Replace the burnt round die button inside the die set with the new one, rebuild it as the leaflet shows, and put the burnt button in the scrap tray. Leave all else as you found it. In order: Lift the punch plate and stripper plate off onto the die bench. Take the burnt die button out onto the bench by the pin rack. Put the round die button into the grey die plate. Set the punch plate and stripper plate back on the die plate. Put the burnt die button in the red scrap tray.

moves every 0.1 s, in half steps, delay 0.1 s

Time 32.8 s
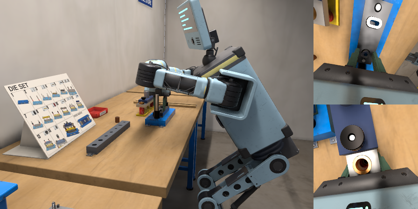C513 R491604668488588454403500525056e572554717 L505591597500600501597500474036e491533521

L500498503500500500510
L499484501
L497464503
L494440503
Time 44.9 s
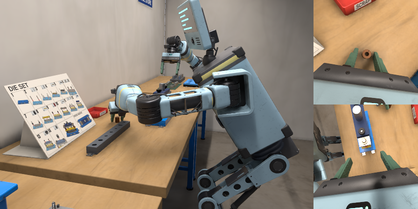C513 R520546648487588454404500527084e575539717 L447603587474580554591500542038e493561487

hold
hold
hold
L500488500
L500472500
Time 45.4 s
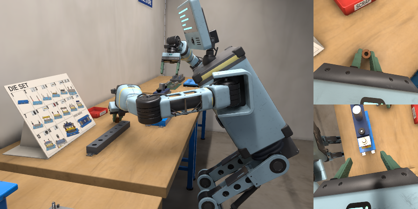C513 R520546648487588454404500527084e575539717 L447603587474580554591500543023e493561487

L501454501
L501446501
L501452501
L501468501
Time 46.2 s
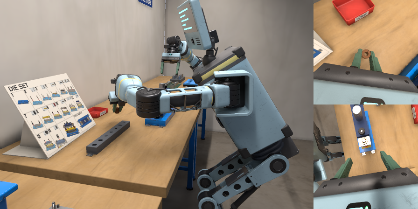C513 R520546648487588454404500527084e575539717 L447590587474580554591500543023e493555487

B501500499
B504500489
B510500473
B515500460
B515499459
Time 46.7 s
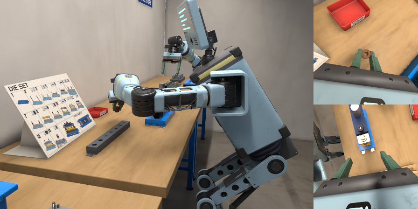C513 R522546654483588455406500534084e582539719 L445590599478580556593500536023e483555496

B511499470
hold
hold
hold
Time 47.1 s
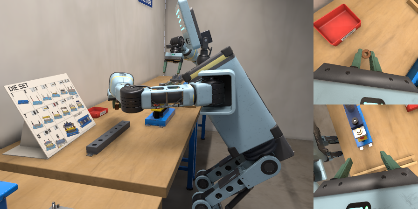C513 R523546660481588456408500539084e587539721 L444590608481580557595500531023e477555503

hold
hold
hold
hold
L481494506500494500500
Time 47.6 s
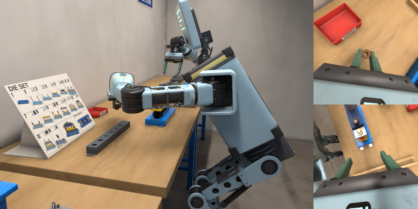C513 R523546659481588456408500539084e587539721 L444590608481580557595500531023e477555503

L460488515500486500500
L435480530500476500500
L418474541501468501500
L411474545501462501500
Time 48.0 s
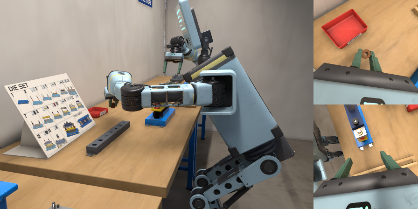C513 R523546659481588456408500539084e587539721 L434587612474580554590500543023e476553514

L413480542501462501500
L424494535500462503500
L437516529500462503500
L453544519501462501500
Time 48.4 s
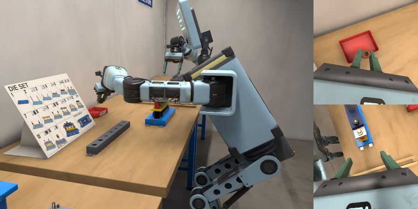C513 R523546659481588456408500539084e587539721 L416585621460580545575500567023e477550532

L468564510501464501500
L484564501499478501500
L494554497499492501500
L496540496
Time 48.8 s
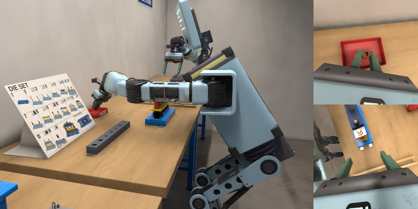C513 R523546659481588456408500539084e587539721 L410597623451580536559500580023e478555538

L499528499
L500512500
L500504500
hold
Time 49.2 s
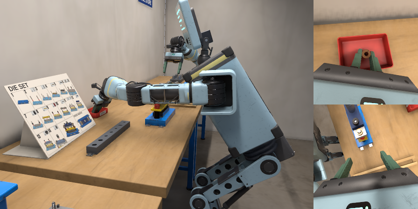C513 R523546659481588456408500539084e587539721 L410602622451579536559500581023e478557538

hold
L500504500500500500515
hold
hold
hold
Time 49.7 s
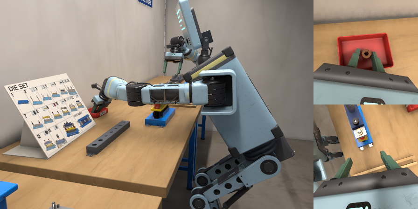C513 R523546659481588456408500539084e587539721 L410602622451579536559500581038e478557538

L501490499
L504476499
L506456495500500500522
L510436490
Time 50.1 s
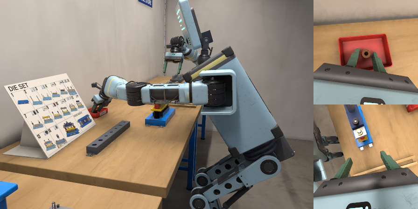C513 R523546659481588456408500539084e587539721 L410599622451579536559500581038e478555536

L512422486
L516420485
L515430486e496456481
L512448492
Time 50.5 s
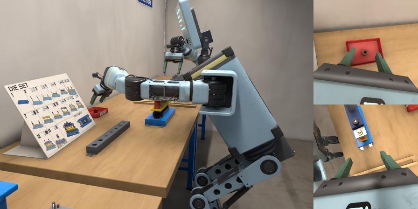C513 R523546659481588456408500539084e587539721 L413582619451579536559500581060e477546531

L507470496
L503488500
L500498500
hold
